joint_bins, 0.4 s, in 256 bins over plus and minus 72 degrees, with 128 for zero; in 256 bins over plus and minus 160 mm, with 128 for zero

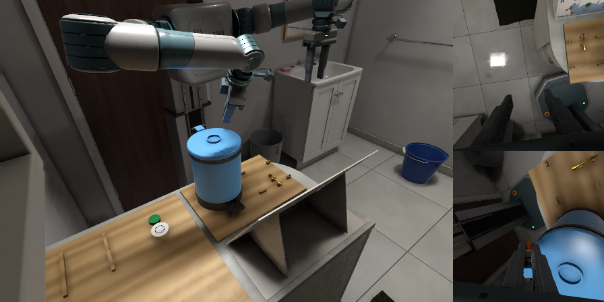R joints 102 41 -105 120 -56 81 21, 394 -157 291, -48 9 -87, 66 -61 -43, 13. L joints 104 52 -91 128 -78 92 -113, 471 239 347, 1 -1 -100, -16 -99 1, 60. Torso joints 802. Base. Camera 968 -635 655, -64 53 -56, 66 75 -5

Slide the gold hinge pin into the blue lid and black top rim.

117 170 133 138 135 117 82 0 128 128 128 128 128 128 128 119 127 128 128 128
